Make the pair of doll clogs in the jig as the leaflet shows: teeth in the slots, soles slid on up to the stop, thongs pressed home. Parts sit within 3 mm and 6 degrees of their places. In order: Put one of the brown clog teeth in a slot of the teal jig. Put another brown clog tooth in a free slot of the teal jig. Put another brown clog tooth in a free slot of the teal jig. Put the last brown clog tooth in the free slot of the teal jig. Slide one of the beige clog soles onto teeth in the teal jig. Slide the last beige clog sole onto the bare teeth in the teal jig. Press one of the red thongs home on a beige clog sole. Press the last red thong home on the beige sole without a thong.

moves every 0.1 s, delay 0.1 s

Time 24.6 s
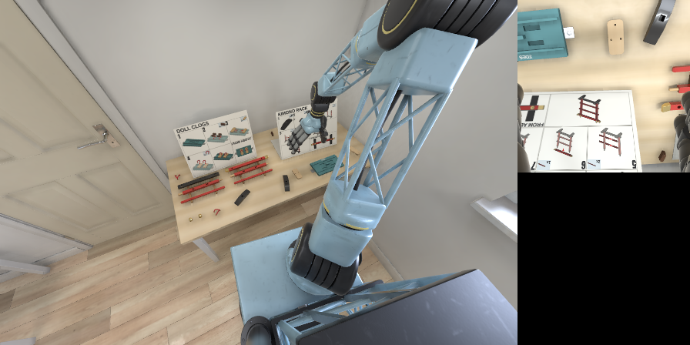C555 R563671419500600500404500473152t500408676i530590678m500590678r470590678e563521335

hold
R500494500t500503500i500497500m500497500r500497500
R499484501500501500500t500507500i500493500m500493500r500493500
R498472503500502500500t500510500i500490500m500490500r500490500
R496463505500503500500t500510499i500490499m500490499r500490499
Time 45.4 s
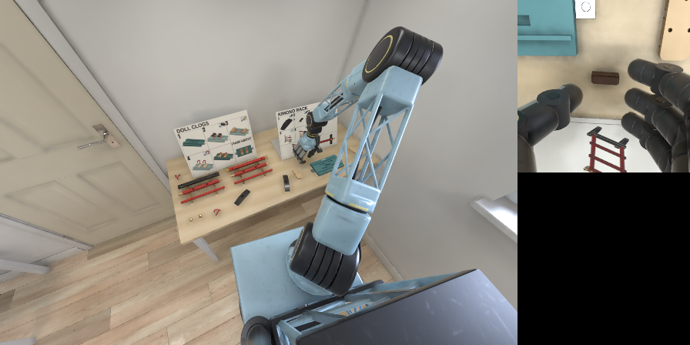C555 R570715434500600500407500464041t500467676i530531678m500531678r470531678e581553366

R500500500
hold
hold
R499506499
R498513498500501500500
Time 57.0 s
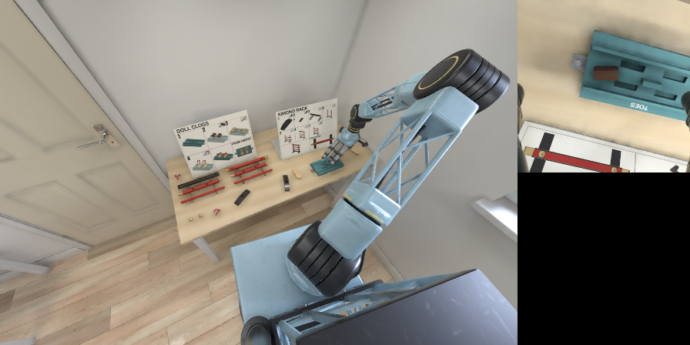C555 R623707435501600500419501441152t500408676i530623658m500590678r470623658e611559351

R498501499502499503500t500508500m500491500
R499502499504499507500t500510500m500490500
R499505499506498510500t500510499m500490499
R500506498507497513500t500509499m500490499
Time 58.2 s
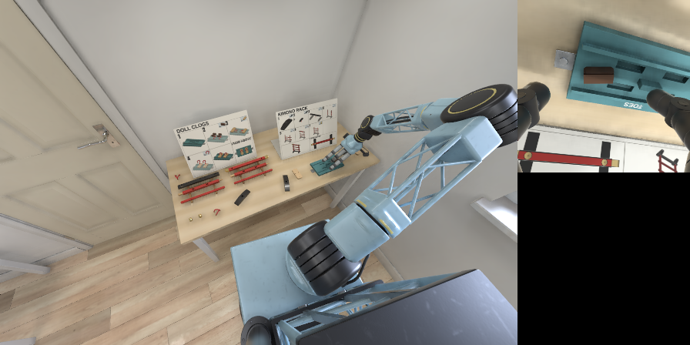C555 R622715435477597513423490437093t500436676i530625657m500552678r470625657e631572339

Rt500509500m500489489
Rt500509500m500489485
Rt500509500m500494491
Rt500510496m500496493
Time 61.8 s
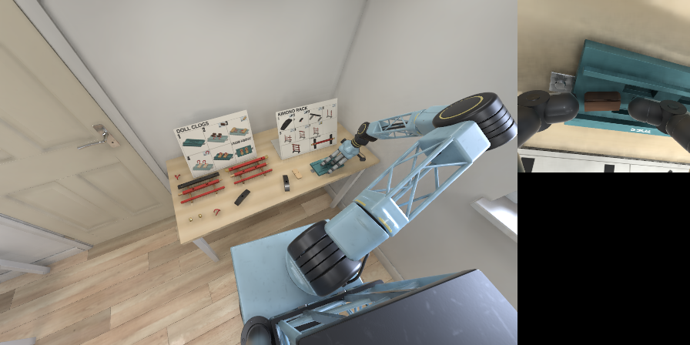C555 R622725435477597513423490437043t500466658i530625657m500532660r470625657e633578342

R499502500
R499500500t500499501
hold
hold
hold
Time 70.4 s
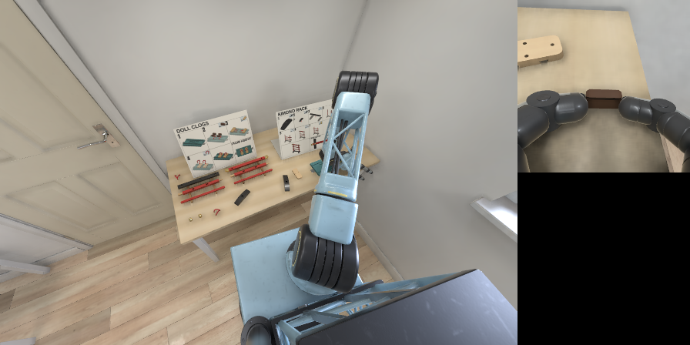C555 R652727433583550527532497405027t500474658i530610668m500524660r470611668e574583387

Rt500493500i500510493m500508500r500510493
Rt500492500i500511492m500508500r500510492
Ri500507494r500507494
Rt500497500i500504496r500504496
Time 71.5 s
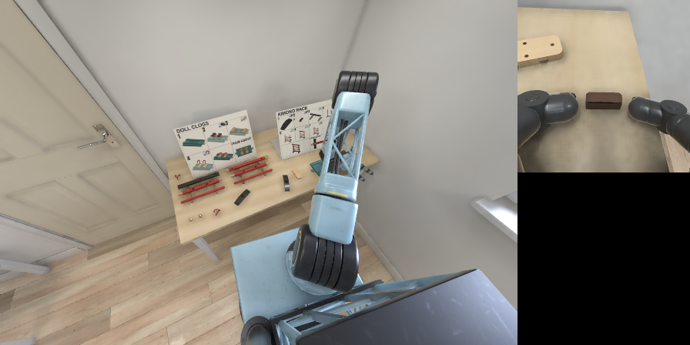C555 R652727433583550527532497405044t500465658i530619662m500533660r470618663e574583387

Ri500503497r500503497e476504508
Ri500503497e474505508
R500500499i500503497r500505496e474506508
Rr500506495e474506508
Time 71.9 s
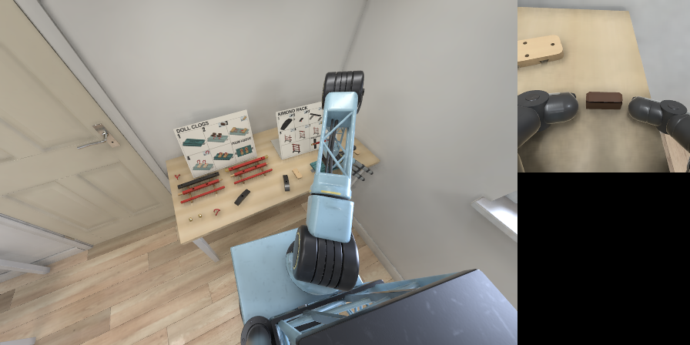C555 R652727433582550527533497406044t500465658i530616664m500533660r470615665e566584390

Ri500505496r500505496e474507508
Ri500506495r500505496e474508507
Rr500505496e473509506
Ri500505496r500505496e473510506
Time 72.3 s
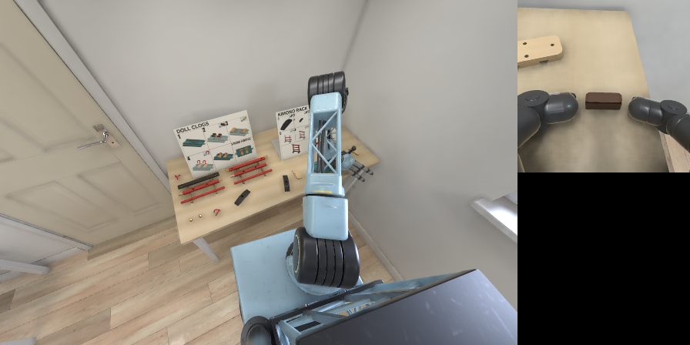C555 R652728433582550527533497406044t500465658i530618663m500533660r470621661e555587393

Ri500505496e474511506
Ri500505496e475511505
Ri500503497r500502498e475512505
Re475513504
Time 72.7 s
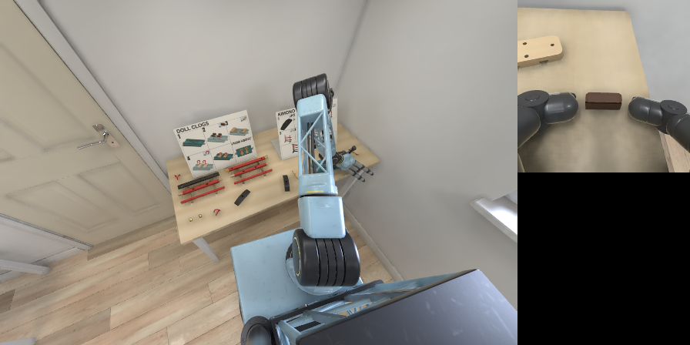C555 R652727433582550527533497406044t500465658i530623659m500533660r470623659e545591395

R499497500
R498495499e490501500
R496488498
R492483497
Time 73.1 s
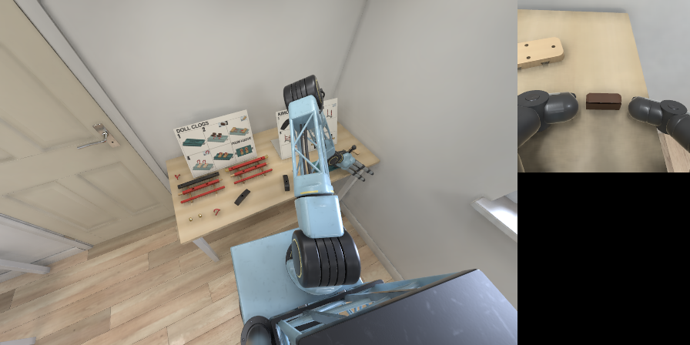C555 R651726433582550527533497406044t500465658i530624657m500533660r470623659e537593396

R491478496
R491477497
R493482498
R495488498
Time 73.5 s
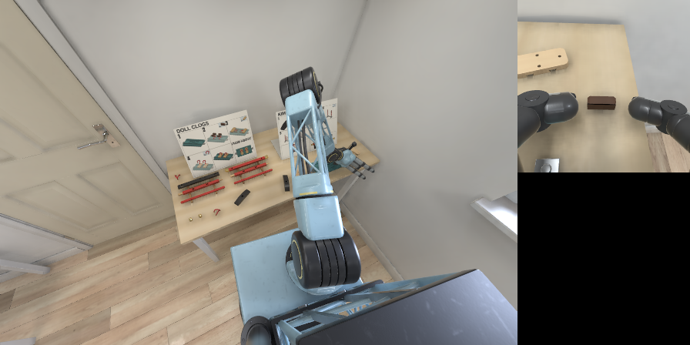C555 R648717432582550527533497406044t500465658i530624657m500533660r470623659e533586393

R499492499499500503500
R502493501498500507500
R504493502496500512500
R505491502495500517500e514473488
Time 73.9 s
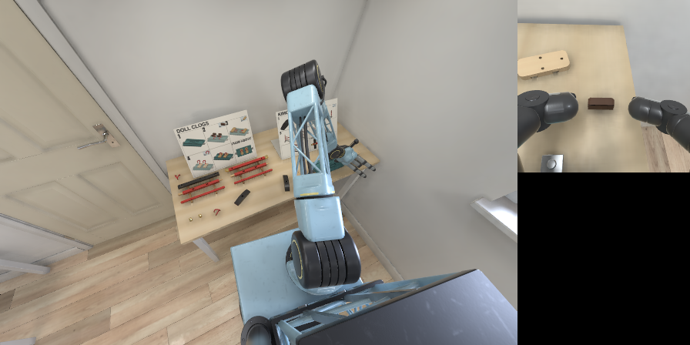C555 R647714432579556526533497406044t500465658i530624657m500533660r470623659e534580391

R506490501494501520500e509477489
R505490502493500521500e505486493
R505491504493499522500e506493496
R506491502492500524500e513497498
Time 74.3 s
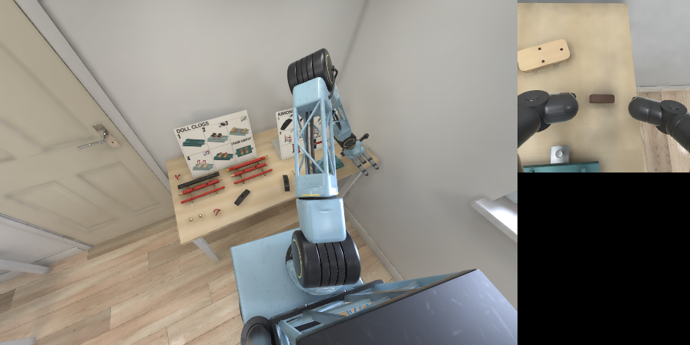C555 R649711432561577520533498406044t500465658i530624657m500533660r470623659e538571387

R507491501492500525500e524499499
R507491502492500525500e534501499
R506492502492500524500e536506501
R506492502493500522500e537510502
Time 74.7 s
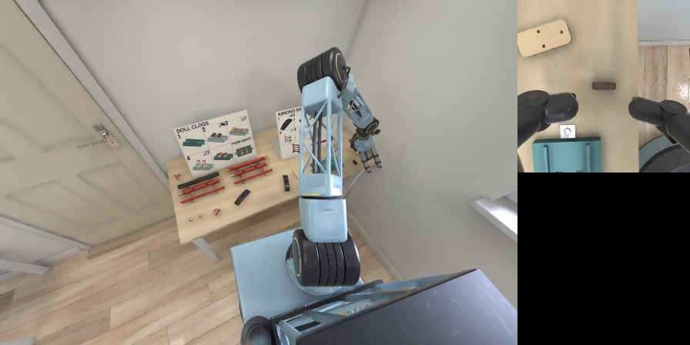C555 R651707433531594510533499406044t500465658i530624657m500533660r470623659e546570386

R506493501494500520500
R506494500495500517500
R505495500496500512500
R503497501498499508500
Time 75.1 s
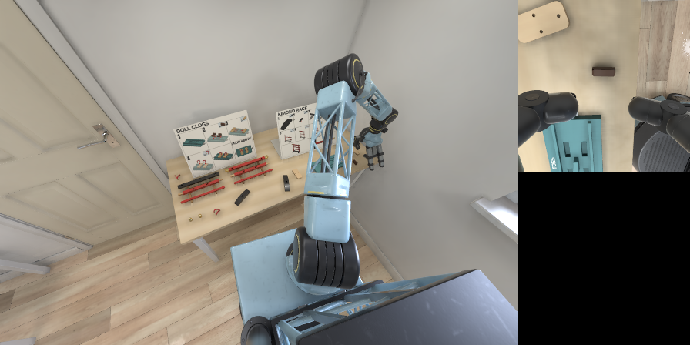C555 R652705433506600502533499406044t500465658i530624657m500533660r470623659e559574387

R501498501499499505500
hold
hold
hold
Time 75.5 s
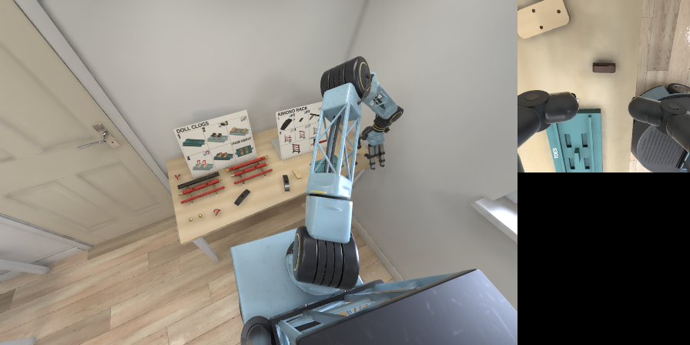C555 R653704434500600500534500406044t500465658i530624657m500533660r470623659e565576386

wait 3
Rt500498503m500502503
Rt500487512m500514512
Rt500468520m500535519
Rt500454516m500543515
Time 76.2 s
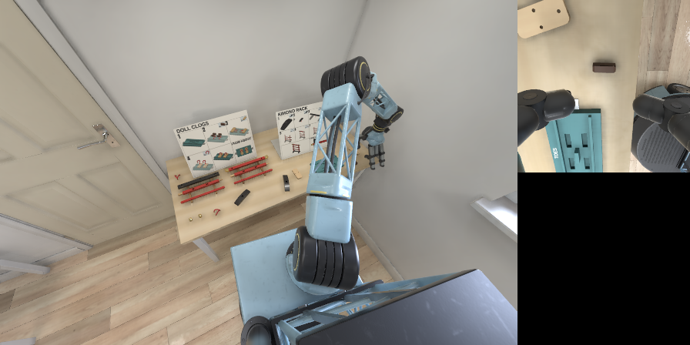C555 R653704434500600500534500406062t500458666i530624657m500542669r470623659e565576386

Rt500458506m500536505
Rm500523499
Rt500487497m500512498
hold
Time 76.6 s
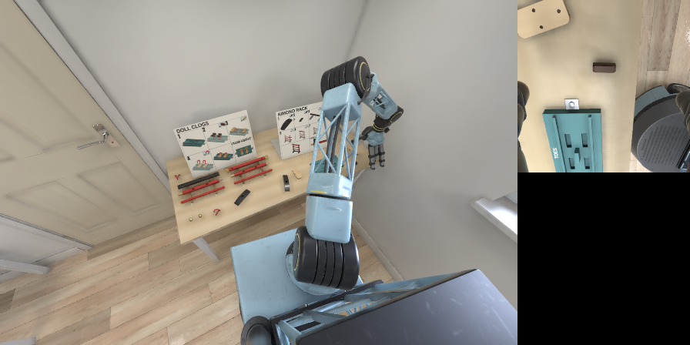C555 R653704434500600500534500406152t500411677i530624657m500588679r470623659e565576386

hold
R501508499500498500500t500502500m500496500r500502498
R502516499500497500500t500506500m500492500
R502522499500497500500t500509500m500490500
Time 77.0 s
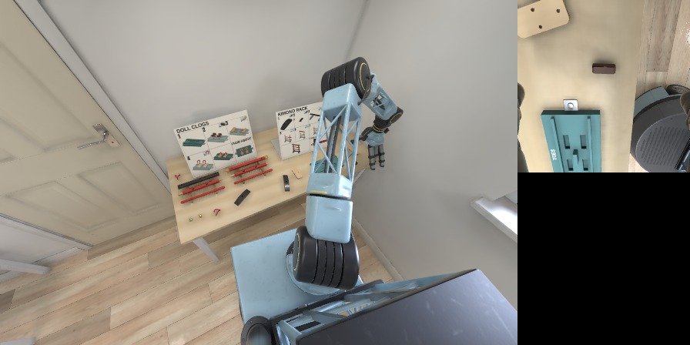C555 R653706433500600500536500407152t500410676i530624657m500587678r470622659e566576386

R501521500t500510500m500490500
R500517500t500510500m500490500
R501512500t500508500m500490500
R501506500500500500500t500507500m500490500
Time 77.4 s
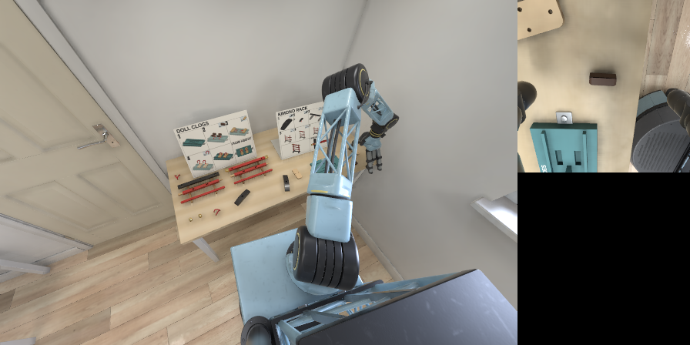C555 R654715433500600500538500407126t500423677i530624657m500572678r470622659e568582388

Rt500506499m500489500
Rt500506499m500489500
Rt500507500m500489500
Rt500508500m500489500
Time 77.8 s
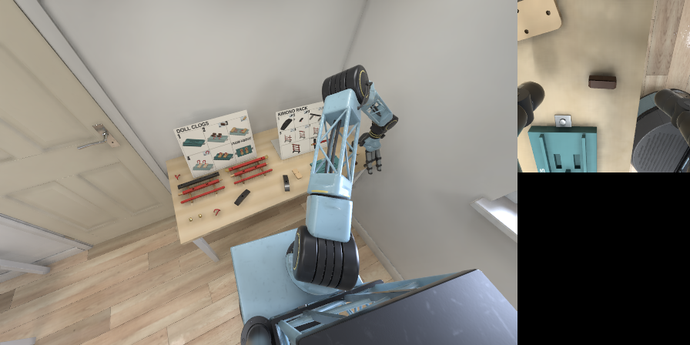C555 R654715433500600500538500407108t500430676i530624657m500560678r470622659e568582388

Rt500509500m500489500
Rt500509500m500489500
Rt500509500m500489500
Rt500509500m500489500
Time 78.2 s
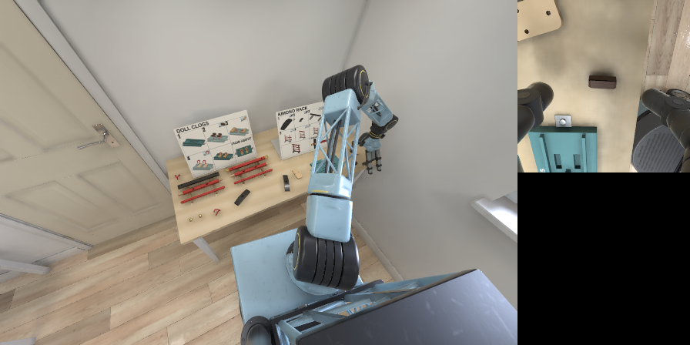C555 R654715433500600500538500407085t500439676i530624657m500547678r470622659e568582388

Rt500509500m500488500
Rt500509500m500489500
Rt500510500m500495500
Rt500511500m500496500
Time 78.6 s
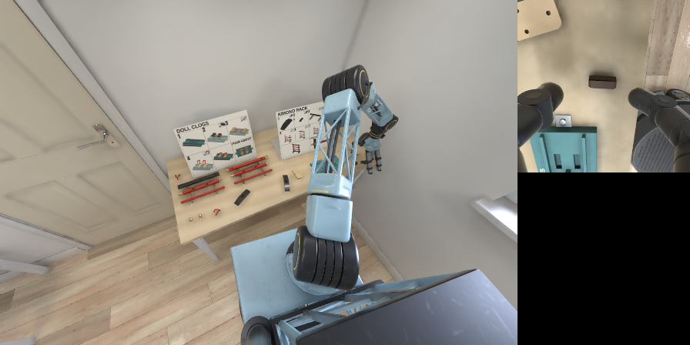C555 R654715433500600500538500407061t500449676i530624657m500534678r470622659e568582388

Rt500511500
Rt500512500
Rt500502499m500497499
Rt500508498i500496503m500486496r500500499
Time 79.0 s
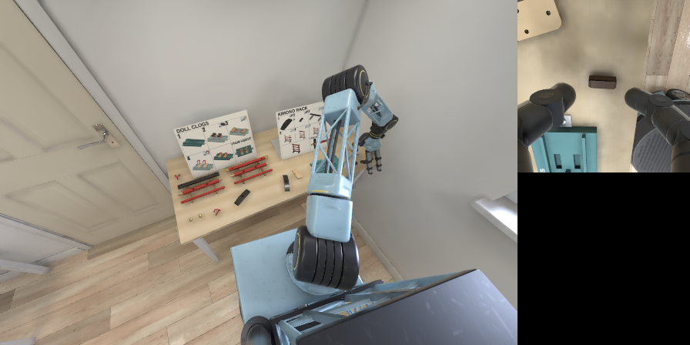C555 R654715433500600500538500407046t500461676i530624657m500531678r470622659e568582388

Rt500503500i500501500m500501500r500503497
Rt500504500m500504501
Rt500502501r500503497
R499502499t500502500r500503497
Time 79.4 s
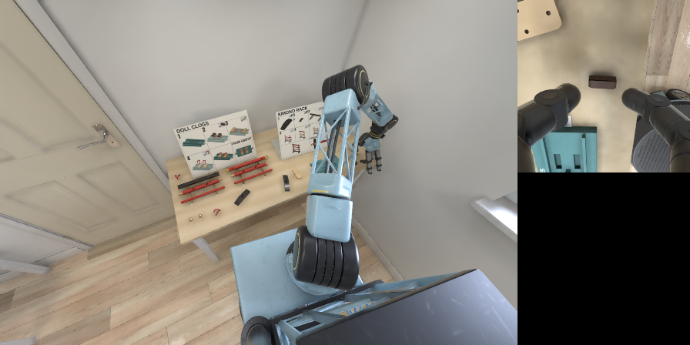C555 R654715433500600500538500407041t500465676i530624657m500529678r470621661e568582388

R498507499
R498513498r500503497
R499516498500499500500
R500515498r500503497
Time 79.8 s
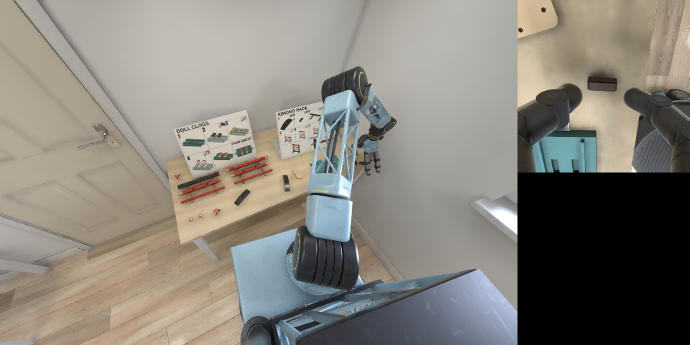C555 R653719433500600500538500407041t500466676i530625657m500530678r470618663e568584389

R500511499r500503497
R499508500
hold
Rr500506495
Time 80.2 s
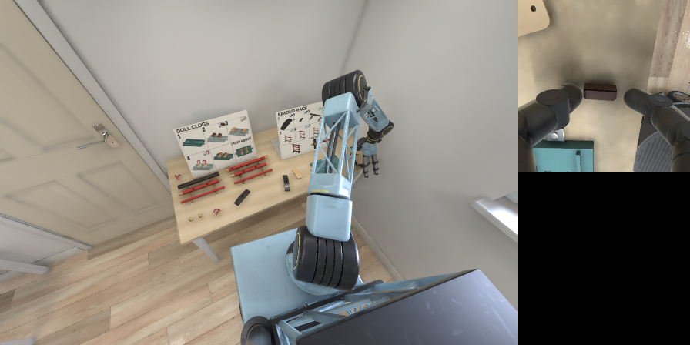C555 R653723432500600500539500408041t500466676i530625657m500530678r470616665e569586390

hold
hold
Rr500505496
Rr500505496
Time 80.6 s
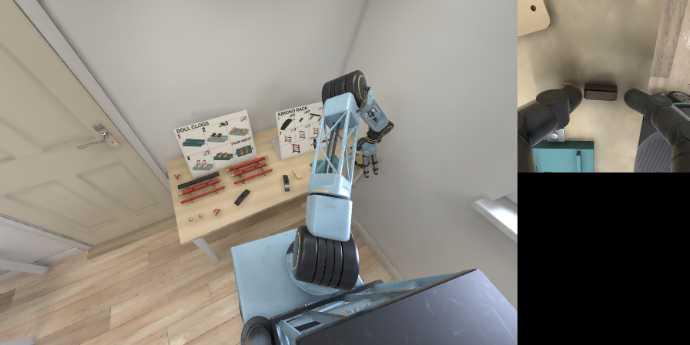C555 R653723433500600500539500408041t500466676i530625657m500530678r470619662e569587390

Rr500505496
Rr500504496
Rt500502500m500498500r500502498
R500500501t500506500m500494500
R501500502500501500500t500509500m500491500
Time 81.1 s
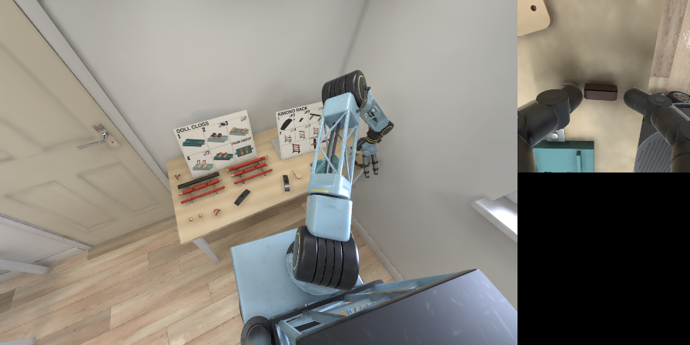C555 R653723433500600500539500408039t500467676i530625657m500530678r470622660e569587390

Rt500505500m500495500
Rt500501500m500499500
Rt500502499i500498502m500495498r500502498
Rt500505498i500493506m500491497r500498502
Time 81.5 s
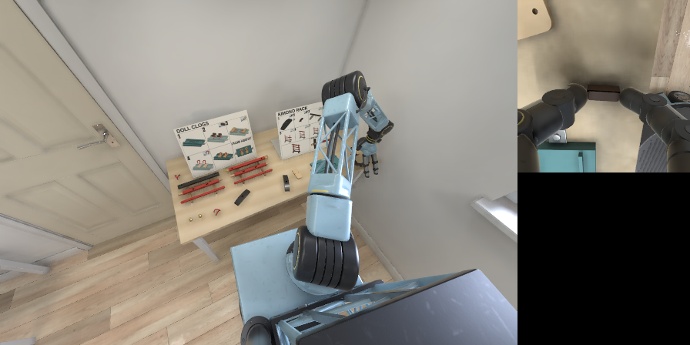C555 R653723433500600500538500407031t500472676i530625657m500526678r470622660e569587390

Rr500494505
Ri500492506r500492506
Rt500505499i500492506r500493505
Ri500492506r500496503
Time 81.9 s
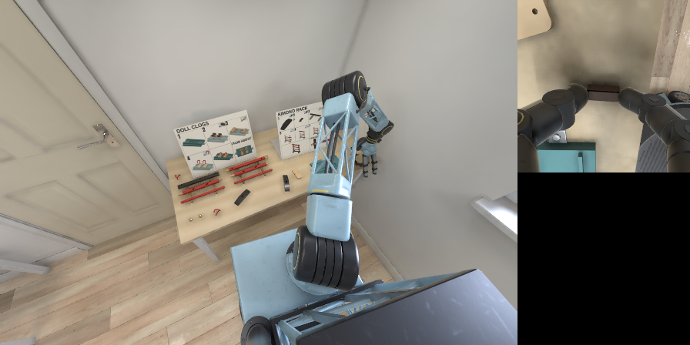C555 R653723433500600500538500407029t500472675i530616664m500524678r470613667e569587390

Ri500492505
Ri500492505r500501499
R500498500i500492505
R500494500i500492505
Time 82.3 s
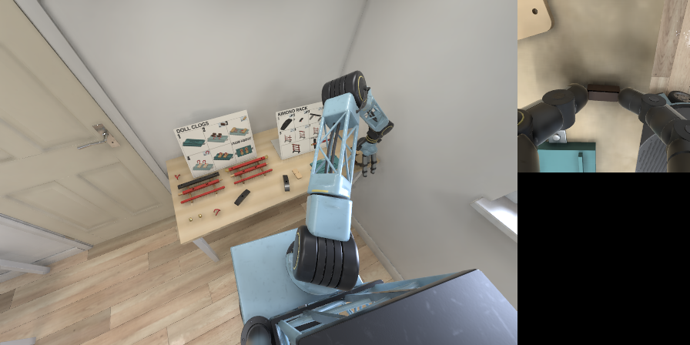C555 R653723433500600500538500407029t500472676i530606670m500524678r470608670e569587390

R499487500500502500500
R498481500500506500500
R497477500500512500500
R494476499500519500500
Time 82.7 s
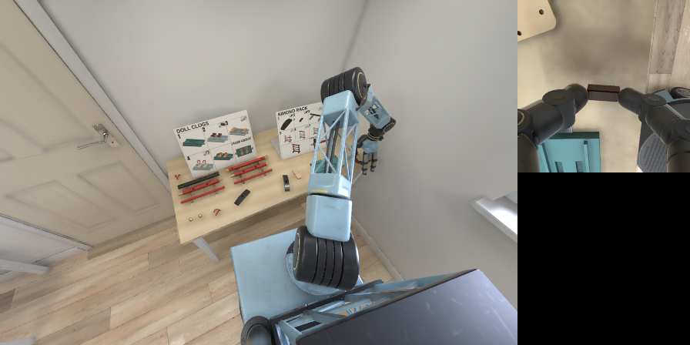C555 R653717433500600500532500405029t500472676i530600674m500524678r470605672e568584389

R487478498500524500500
R480483497500527500500
R477489497500528500500
R476494496499529500500
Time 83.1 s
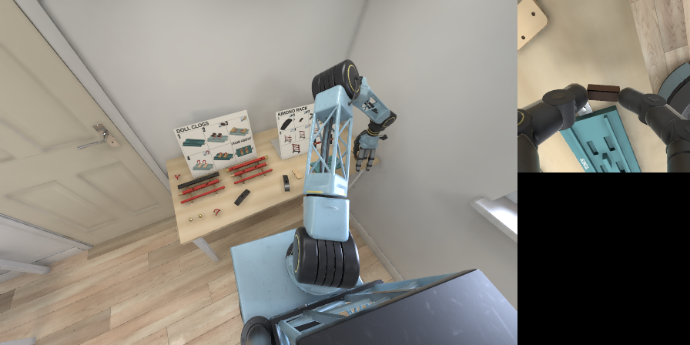C555 R647709432500600501497501400029t500472676i530600675m500524678r470605672e560579389

R475498495499529501500
R475499495499528501500
R475500496500528500500
R475501496500529500500
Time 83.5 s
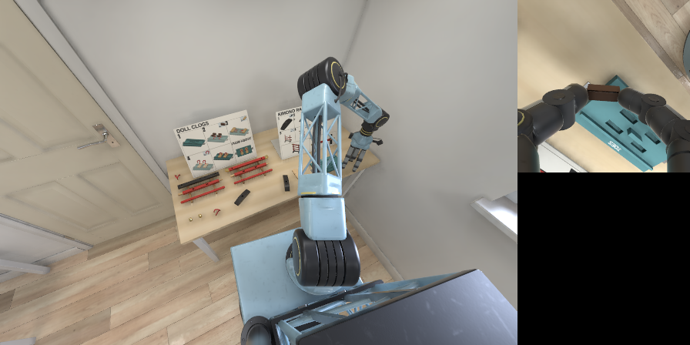C555 R636708430500600500456500410028t500472676i530600675m500524678r470605672e548578390

R473501496499528500500
R473500496499527500500
R473501496500526500500
R475503495500524500500
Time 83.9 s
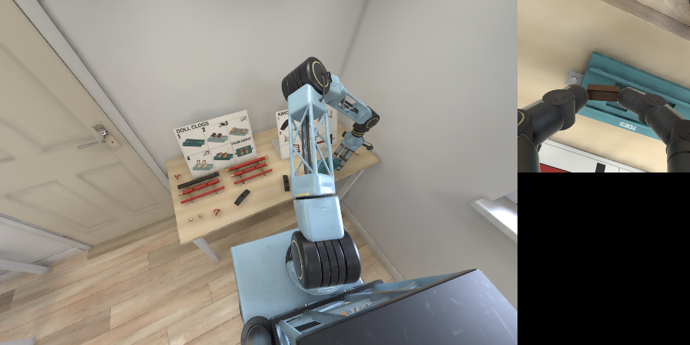C555 R625708429500600500424500435028t500472676i530600675m500524678r470605672e536578390

R477507496499519501500
R481511497499514501500
R489516498
R496517498500502500500
